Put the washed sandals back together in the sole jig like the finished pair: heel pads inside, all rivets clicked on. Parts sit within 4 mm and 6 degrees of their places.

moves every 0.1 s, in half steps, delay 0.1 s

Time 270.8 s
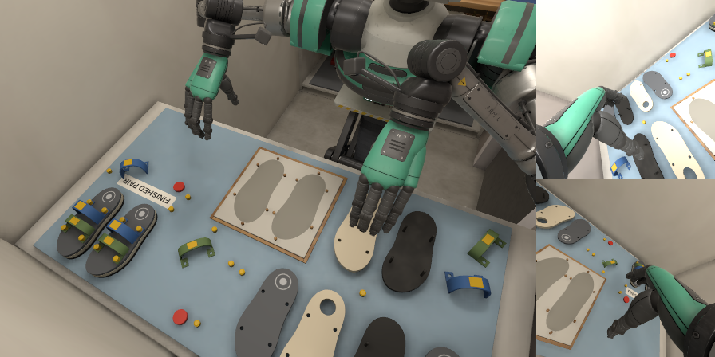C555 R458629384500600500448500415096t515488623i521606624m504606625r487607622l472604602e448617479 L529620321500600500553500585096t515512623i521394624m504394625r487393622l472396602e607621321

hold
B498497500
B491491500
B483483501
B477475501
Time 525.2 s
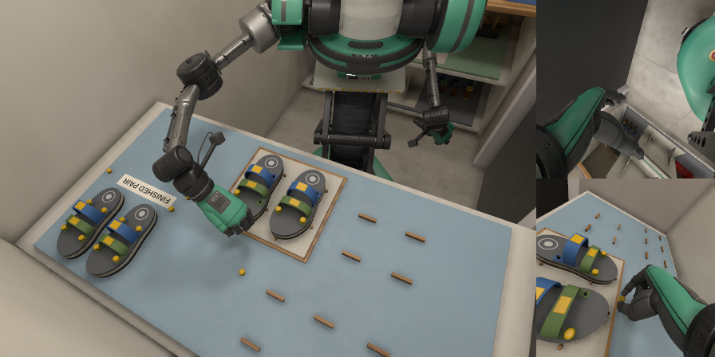C555 R467670341510599513581500441003t516533624i516559625m507544567r490542560l479540554e440634428 L622737457496561579428443540096t515512623i521394624m504394625r487393622l472396602e616661507

R517500530500466500500
R517500530500466498500
R515502528502472498500
R513504524502482500500
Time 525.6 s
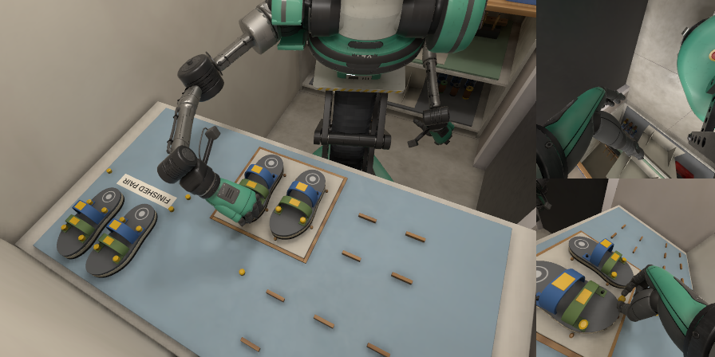C555 R470670347507599516593499462003t516534624i516559625m507544567r490542560l479540554e440635428 L622737457496561579428443540096t515512623i521394624m504394625r487393622l472396602e616661507

R512506520500490500500
R508506517
R507504513
R505502509
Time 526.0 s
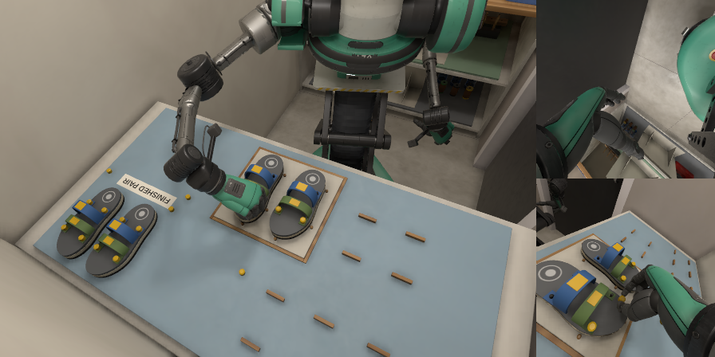C555 R472671351506599516594499466003t516534624i516559625m507544567r490542560l479540554e439636430 L622737457496561579428443540096t515512623i521394624m504394625r487393622l472396602e616661507

R503502504
R502500502
hold
hold
R503500504
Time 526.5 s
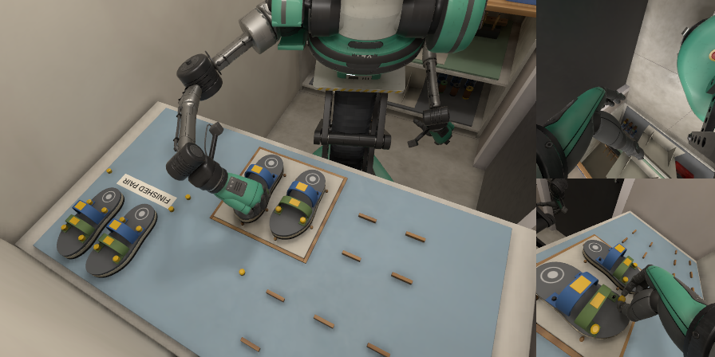C555 R473671352506599516594499466003t516534624i516559625m507544567r490542560l479540554e438636431 L622737457496561579428443540096t515512623i521394624m504394625r487393622l472396602e616661507

R507500509
R509498513
R508498515
R507500513
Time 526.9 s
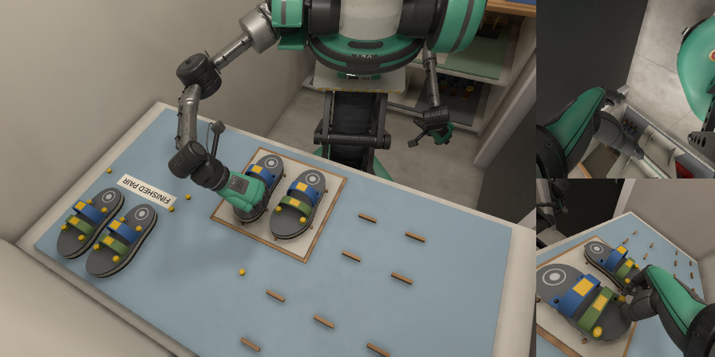C555 R474671354506599516594499466003t516534624i516559625m507544567r490542560l479540554e437636433 L622737457496561579428443540096t515512623i521394624m504394625r487393622l472396602e616661507

R503502506e495494505
hold
hold
hold
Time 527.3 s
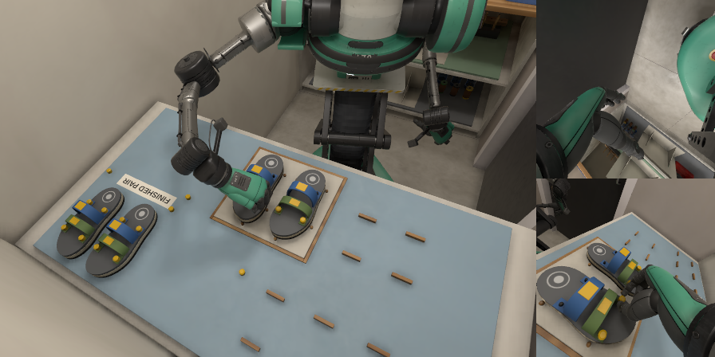C555 R475671355506599516594499466003t516534624i516559625m507544567r490542560l479540554e437635434 L622737457496561579428443540096t515512623i521394624m504394625r487393622l472396602e616661507

R500504500
R500506500
R500508500
R500506500
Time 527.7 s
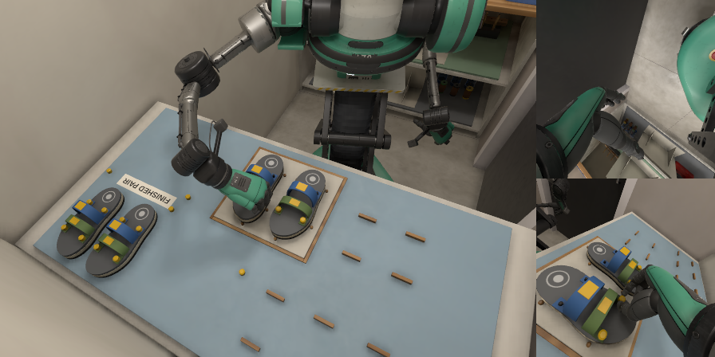C555 R474673355506599516594499466003t516533624i516559625m507544567r490542560l479540554e437636434 L622737457496561579428443540096t515512623i521394624m504394625r487393622l472396602e616661507

R500504500
hold
hold
hold
R500502502t501507498i501494498
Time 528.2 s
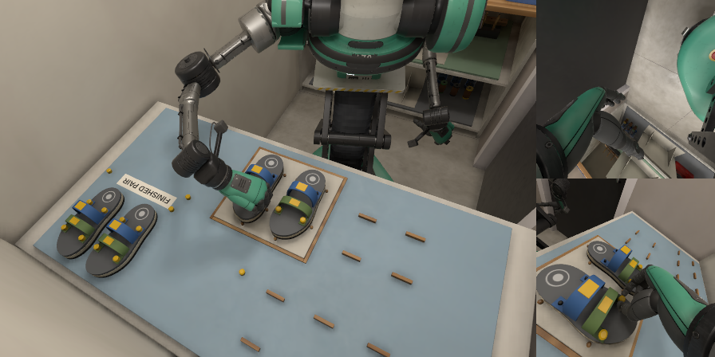C555 R474673355506599516594499466003t516533624i516559625m507544567r490542560l479540554e437636434 L622737457496561579428443540096t515512623i521394624m504394625r487393622l472396602e616661507

R500504502t501508498i501492498m500500498r500501498l500501499
R500504500t501508498m500500497l500501498
R500506500r500501497
R500508500m500500497l500501498
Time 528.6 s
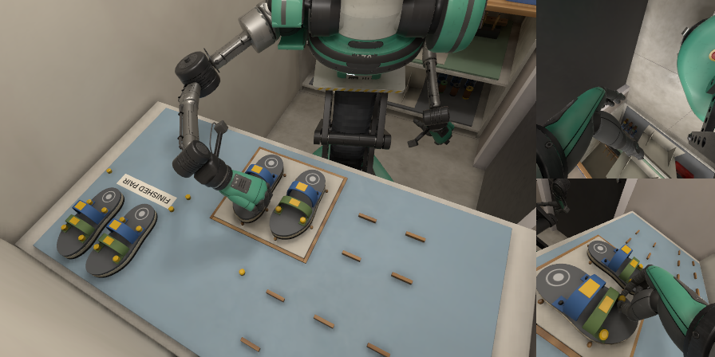C555 R474674355506599516594499466002t516534624i516559625m507544565r490542558l478541553e437636434 L622737457496561579428443540096t515512623i521394624m504394625r487393622l472396602e616661507

R500510500t501510497i502491497r499501498
R500510500t501512496i502488496
R500512500t501514495i502487495
Rt501516494i502485494
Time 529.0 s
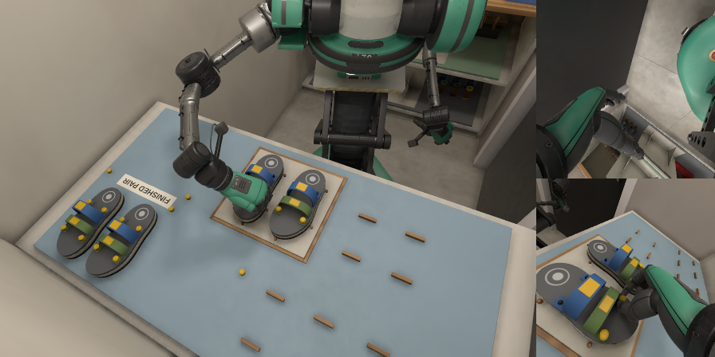C555 R474675355506599516594499466001t516535624i516558625m507544563r490543556l478542551e437637434 L622737457496561579428443540096t515512623i521394624m504394625r487393622l472396602e616661507

Rt502518494i503483493
Ri503482493
Rt501519493
Rt501516494i503485494m500501500
R502504500t501513496i502488496
R502500500t501510497i502491497
R502496500t500508498i501493498
R502494500t501507498i501494498
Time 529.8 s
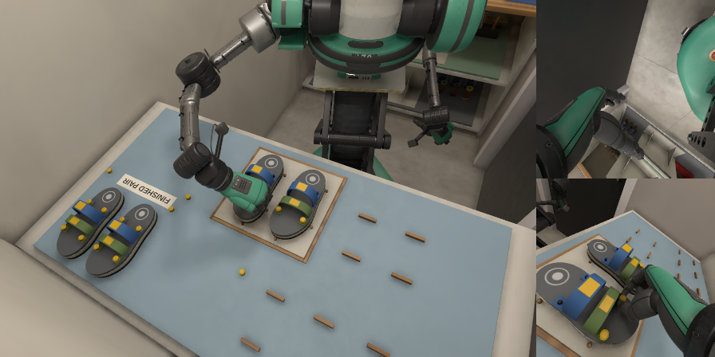C555 R475675355506599516594500466002t516535624i516558625m507545563r489543556l478542551e437637434 L622737457496561579428443540096t515512623i521394624m504394625r487393622l472396602e616661507

Rt500505499i500496499
Rt501503499i500499499m500499502r500499501l500499501
Rm499499503r501499502l501499502
Rm499499504r501498503l501499503
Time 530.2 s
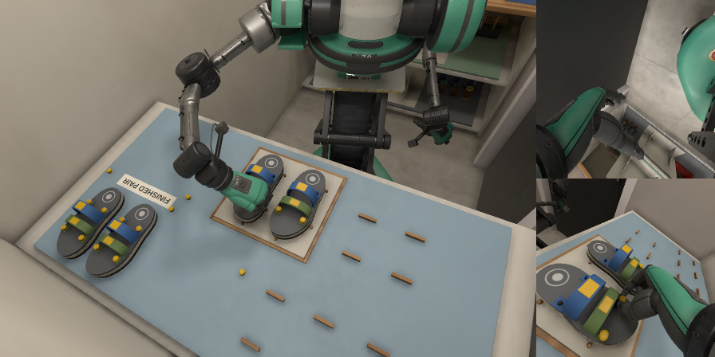C555 R475674355506599516594499466004t515533624i516559625m507545564r489543557l478541552e437636434 L622737457496561579428443540096t515512623i521394624m504394625r487393622l472396602e616661507

R500498500i500498500
R500494500r500499502
R500490500m500500501
Rl500499501
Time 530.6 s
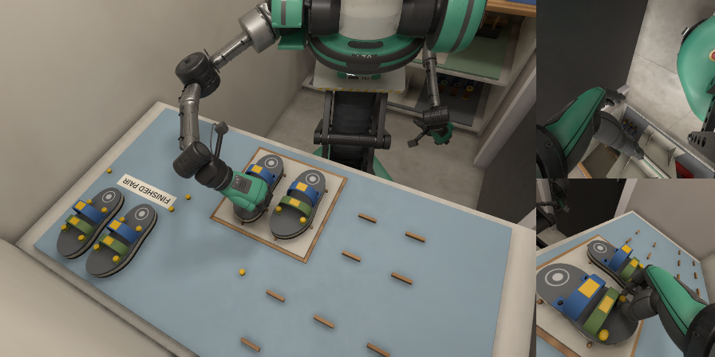C555 R475674355506599516594499466003t516533624i516559625m506544567r490541560l479541554e437636434 L622737457496561579428443540096t515512623i521394624m504394625r487393622l472396602e616661507

Rt500504499i500497499
hold
hold
R500502498
R500508498
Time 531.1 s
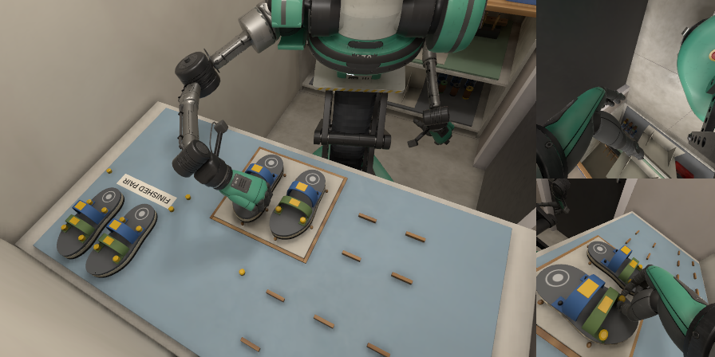C555 R475673355506599516594499466003t516533624i516559625m506544567r490541560l479540555e437636434 L622737457496561579428443540096t515512623i521394624m504394625r487393622l472396602e616661507

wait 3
Rt500502500i500499500
Rt499500500i500500501
Rt500499500i500501500
Rt500498500i500502500
Rt500498500i500503499
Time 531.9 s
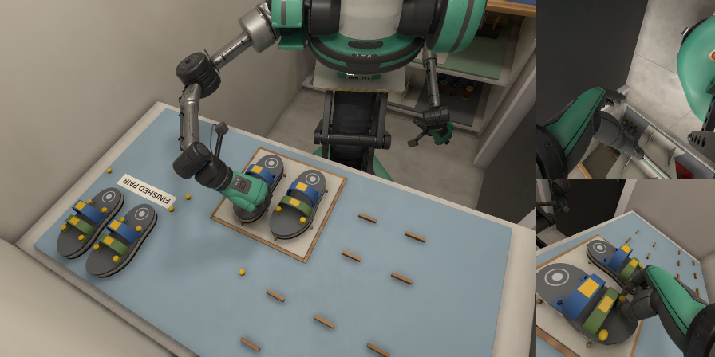C555 R475674355506599516594499466005t516532624i516560625m506544568r490541560l479540555e437636434 L622737457496561579428443540096t515512623i521394624m504394625r487393622l472396602e616661507

Rt500497500
Rt500497500i499504500m500500502r500500502l500500502
Rt500497500r500499504l500499503
Ri500503501m500501503r500499504l500499503
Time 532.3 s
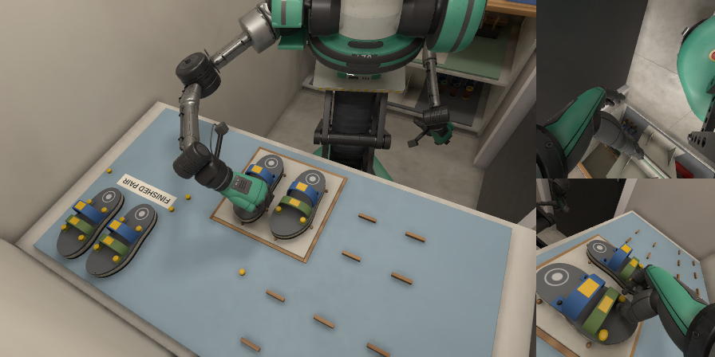C555 R475674355506599516594499466011t515528624i515564625m506544569r490541562l479539557e437636434 L622737457496561579428443540096t515512623i521394624m504394625r487393622l472396602e616661507

Ri500502500m500500502r500499503l500500502
Ri500501500m500500502r500500502l500500502
Rm500500502
Rm500500502
Rm500500502
hold
